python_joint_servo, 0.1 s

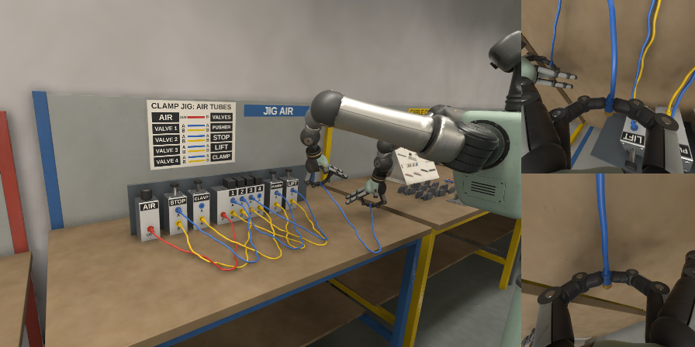R joints 101 15 -119 100 -68 -9 130, 552 -94 51, 25 -12 -96, 72 69 10, 6, tips 0 -15 127, 23 103 128, 0 9 129, -23 104 128. L joints 110 45 -115 92 -56 27 32, 602 183 179, 7 -43 -90, 39 84 -37, 6, tips 0 15 127, 23 -103 129, 0 -9 130, -23 -104 128. Torso joints 761. Base. Camera -266 1077 527, 80 -54 -25, -55 -83 4
right.servo_j([1.767, 0.269, -2.073, 1.747, -1.186, -0.156, 2.275])
right.gripper.move(0.006)
right.move_thumb(0.000, -0.015, 0.127)
right.move_index(0.023, 0.103, 0.128)
right.move_middle(0.000, 0.009, 0.129)
right.move_ring(-0.023, 0.104, 0.128)
left.servo_j([1.920, 0.784, -2.000, 1.614, -0.972, 0.467, 0.552])
left.gripper.move(0.006)
left.move_thumb(0.000, 0.015, 0.127)
left.move_index(0.023, -0.103, 0.129)
left.move_middle(0.000, -0.009, 0.130)
left.move_ring(-0.023, -0.104, 0.128)
torso.move(0.761)
base.move(0.000, 0.000, 0.000)

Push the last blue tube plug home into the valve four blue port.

right.servo_j([1.810, 0.224, -2.034, 1.748, -1.170, -0.133, 2.183])
right.gripper.move(0.000)
right.move_thumb(0.000, 0.002, 0.116)
right.move_index(0.023, 0.104, 0.127)
right.move_middle(0.000, -0.017, 0.109)
left.servo_j([1.918, 0.883, -2.017, 1.594, -0.991, 0.478, 0.530])
left.gripper.move(0.000)
left.move_thumb(0.000, -0.002, 0.116)
left.move_index(0.023, -0.104, 0.127)
left.move_middle(0.000, 0.018, 0.108)
